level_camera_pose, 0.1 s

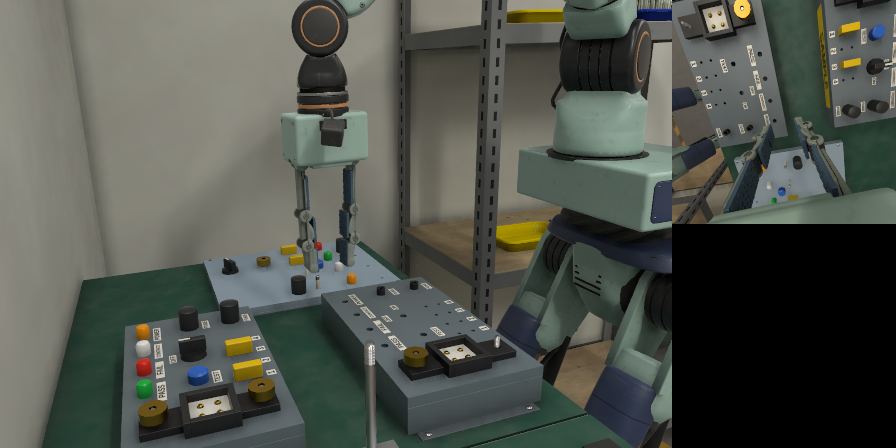R -17 240 701, 0 100 0, -92 0 -40, 38. Base. Camera 348, -1 28 96, 100 3 0
R496560425500600500408500460038 B500500500

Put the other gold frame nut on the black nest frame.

R489561438500600500421500439038
